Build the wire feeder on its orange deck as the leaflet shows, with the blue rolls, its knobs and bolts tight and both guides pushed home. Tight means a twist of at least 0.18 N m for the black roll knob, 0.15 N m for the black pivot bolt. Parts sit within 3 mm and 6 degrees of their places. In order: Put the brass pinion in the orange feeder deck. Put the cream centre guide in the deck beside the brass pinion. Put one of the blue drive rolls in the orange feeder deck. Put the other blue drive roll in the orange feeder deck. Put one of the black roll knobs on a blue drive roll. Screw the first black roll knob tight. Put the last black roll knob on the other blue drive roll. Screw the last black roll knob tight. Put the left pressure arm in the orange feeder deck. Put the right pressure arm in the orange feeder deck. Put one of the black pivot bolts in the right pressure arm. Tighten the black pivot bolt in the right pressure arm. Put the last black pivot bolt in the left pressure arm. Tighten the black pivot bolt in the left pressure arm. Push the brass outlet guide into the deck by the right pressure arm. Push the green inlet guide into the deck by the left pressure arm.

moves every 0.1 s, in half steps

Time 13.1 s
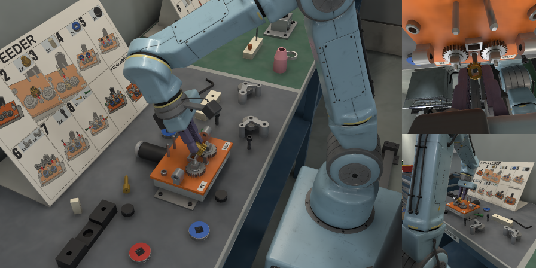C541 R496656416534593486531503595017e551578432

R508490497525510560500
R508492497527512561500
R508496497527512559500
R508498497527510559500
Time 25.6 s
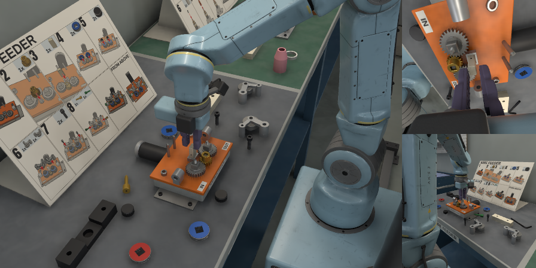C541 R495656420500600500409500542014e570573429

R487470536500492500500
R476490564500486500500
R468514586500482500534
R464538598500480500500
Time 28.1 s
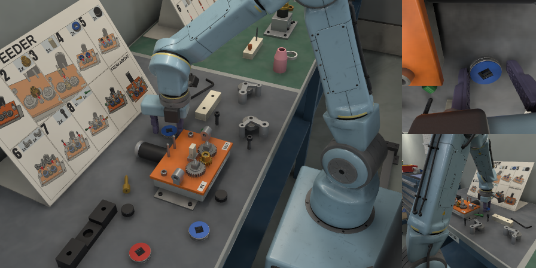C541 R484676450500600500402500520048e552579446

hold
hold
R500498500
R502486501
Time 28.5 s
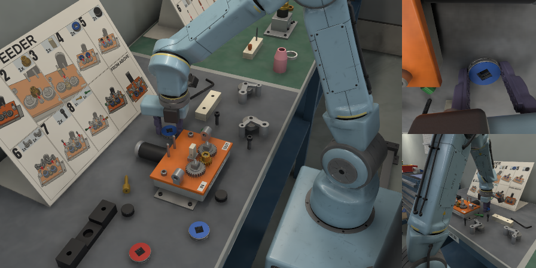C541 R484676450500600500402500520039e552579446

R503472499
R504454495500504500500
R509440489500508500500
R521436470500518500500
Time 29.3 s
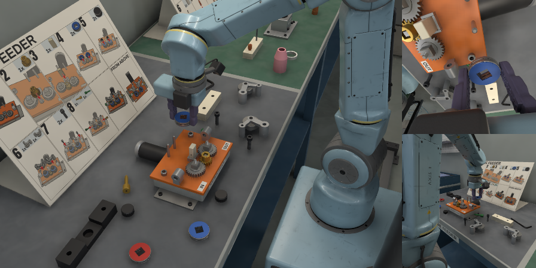C541 R495655435500600501413499550039e571573430

R552480426498546499500
R541490443500536500500
R529500462501524498500
R516512478498514499500
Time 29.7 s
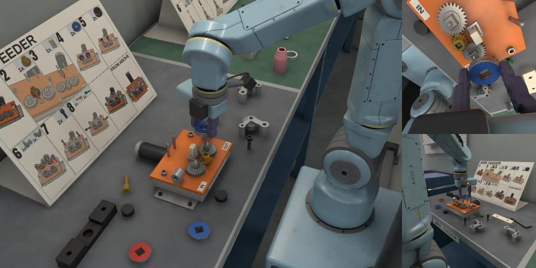C541 R504652422500600501430500572039e581573423

R506520490498506499500
R501516498
R500512500
R500508500
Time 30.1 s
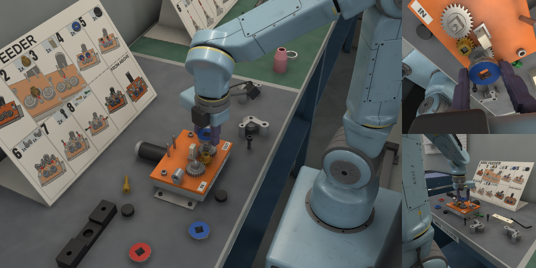C541 R505656421500600500432501574039e580573423

R500506500
hold
R500500500
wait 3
R500502500
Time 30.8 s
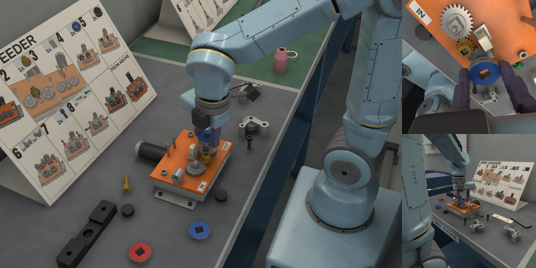C541 R505657421500600500432500573039e580573424

R500506500503500499500
R500508500
R500510500
R500510500
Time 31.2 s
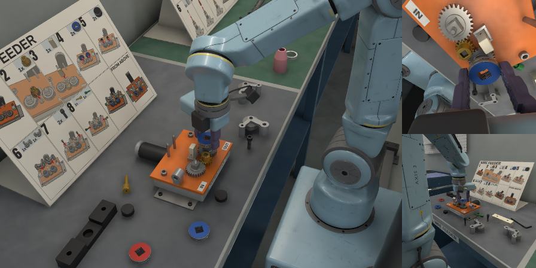C541 R505659421501600501432500573039e578573424

R500510500
R500508500
R500508500
R500510500
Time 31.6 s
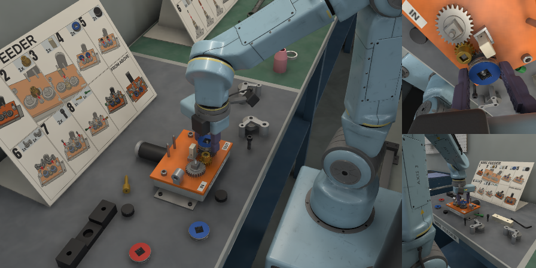C541 R505661421501600501432500574039e577573425

R500510500
R500508500
R500508500
R500506500
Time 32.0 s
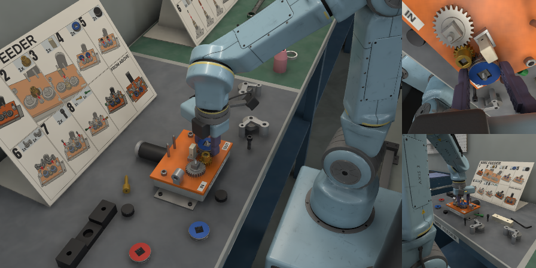C541 R505663421501600501432500573039e576573425

hold
hold
R500500500
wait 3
R500500500500500500514
R500500500500500500504
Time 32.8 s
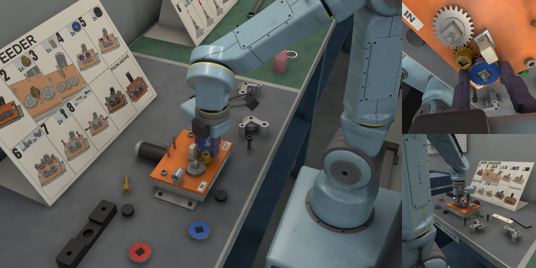C541 R505663421501600501432500573041e576573425

hold
hold
R500496500
R501488498
R502474496
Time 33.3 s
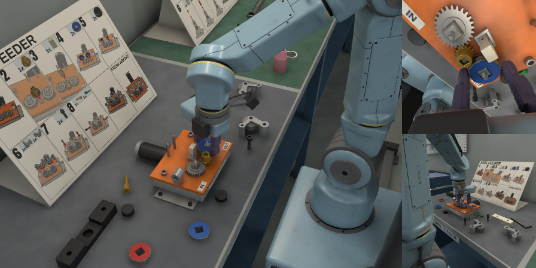C541 R505662421501600501432500573043e577573425

R500458494500502500500
R497452481
R495464459500502500500
R492482436498504499505
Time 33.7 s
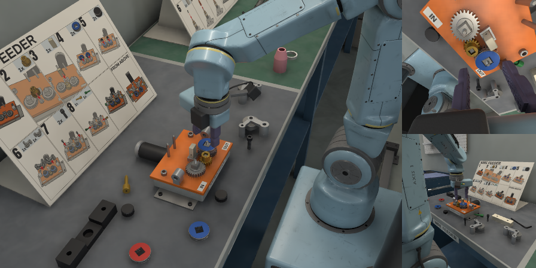C541 R505653416500600501433500574043e580573423

R490496414498506499500
R490510400500508500500
R491528397500508500500
R491542401499506502500
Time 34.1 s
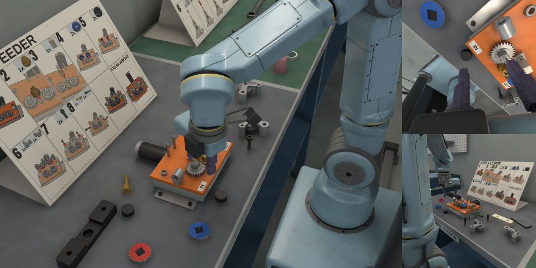C541 R502655396501600501437500578048e571573425

R493550413499506502500
R496550427497506501500
R495544444498504499500
R496532462500502500500
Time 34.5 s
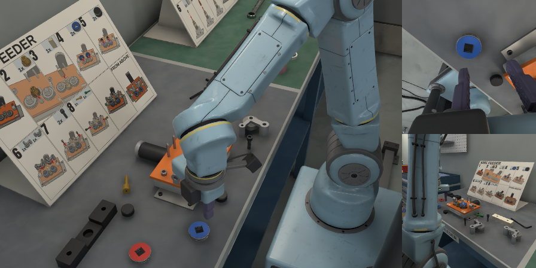C541 R501665380500600500440500580048e556576427

R497524475500502500500
R498518484
R498512490
R499506493499502502500
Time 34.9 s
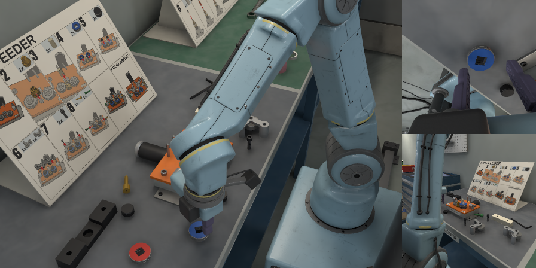C541 R500669375501600500441500581048e550578426

R498504495
R499504497
hold
hold
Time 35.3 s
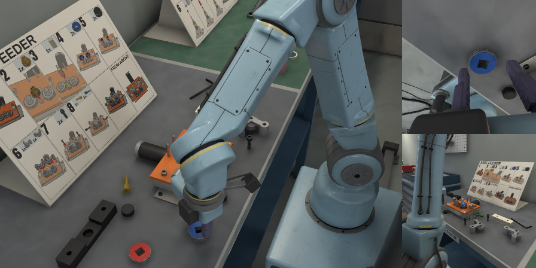C541 R500670375500600500441500581048e550578425

R503506499
R503516499
R500520500
R500520500
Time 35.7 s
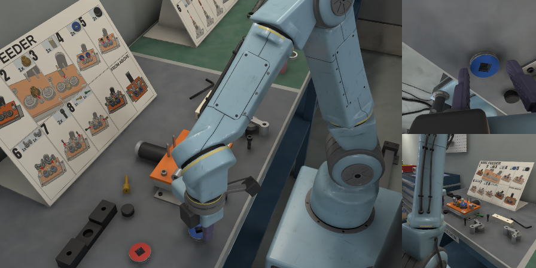C541 R500673375500600500442500581048e548579425

R500514500
R500510500
R499506502
R499504502500498500481
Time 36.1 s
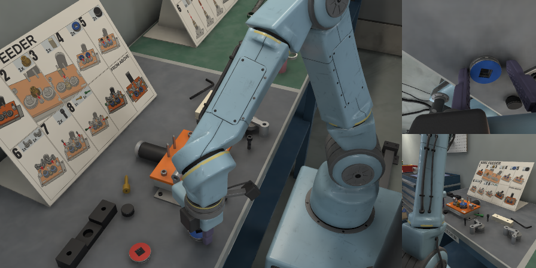C541 R500675375500600500441500581048e546579425

hold
hold
hold
R500498500
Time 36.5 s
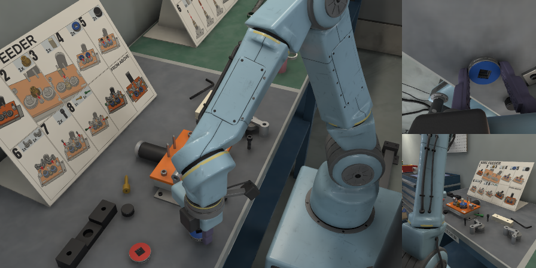C541 R500676375500600500441500581039e546579425

R499488502
R500476506500496500500
R502460520500484500500
R500448537500472500500
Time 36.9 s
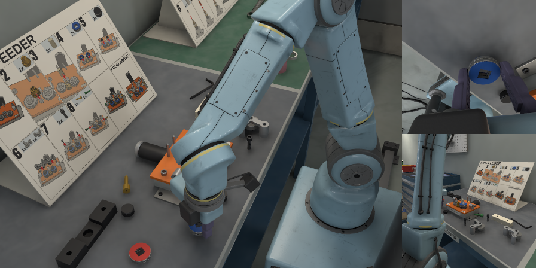C541 R500671377500600500436500577039e551578426

R499440554500462500500
R498440562500456500500
R500448558500458500500
R498460547501464498500
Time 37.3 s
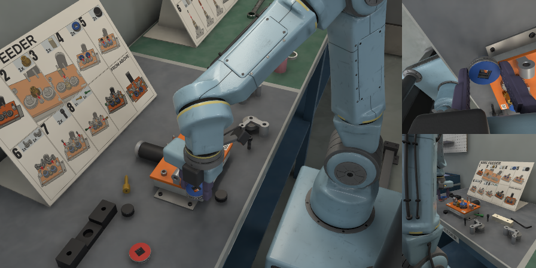C541 R500658389500600499417500555039e564574428

R498472542501468498500
R499482545500468500500
R499488554500462500500
R499488565502454501500
